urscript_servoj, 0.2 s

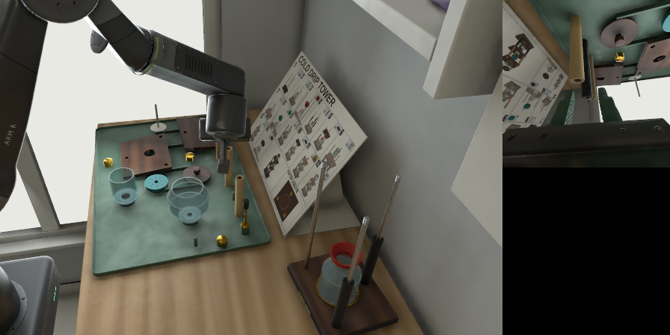R joints -25 44 79 58 45 -96, 559 342 146, 10 71 -70, -99 14 0, 36. Torso joints 511. Base. Camera 416 -498 734, 19 76 -62, 97 -22 3
servoj([-0.4336, 0.7681, 1.3756, 1.0170, 0.7890, -1.6768])
rq_move(172)
set_torso([0.511])
set_base([0.000, 0.000, 0.0000])

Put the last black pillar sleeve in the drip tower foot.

servoj([-0.4683, 0.8223, 1.3399, 1.0373, 0.7535, -1.6790])
set_base([0.000, 0.000, -0.0002])
